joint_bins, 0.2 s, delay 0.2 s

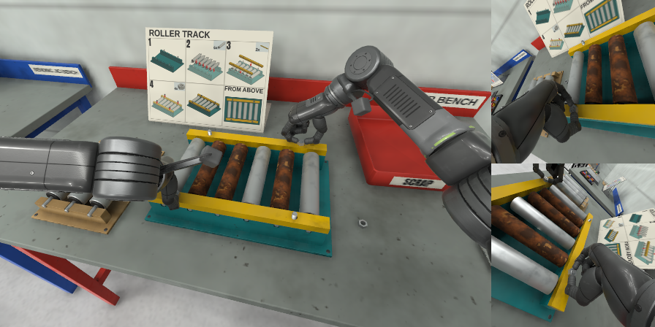R joints 92 9 -65 43 100 -81 -59, 638 -17 70, 0 1 -100, 1 100 1, 5, tips 18 33 106, 18 60 108, 6 45 63, -10 42 56, -22 42 51. L joints 114 58 -102 139 60 -97 108, 418 239 69, 1 0 -100, -87 -49 -1, 5, tips 17 -32 106, 18 -60 108, 6 -45 63, -10 -42 56, -22 -42 51. Torso joints 184. Base. Camera 160 19 460, 69 16 -71, 20 -98 -3

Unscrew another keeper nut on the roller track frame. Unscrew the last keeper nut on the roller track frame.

128 128 128 128 128 128 128 20 128 127 128 128 130 128 128 128 128 128 128 128 128 128 128 128 128 128 128 128 128 128 21 127 130 128 128 125 128 128 128 128 128 128 128 128 128 128 128 128 128 128
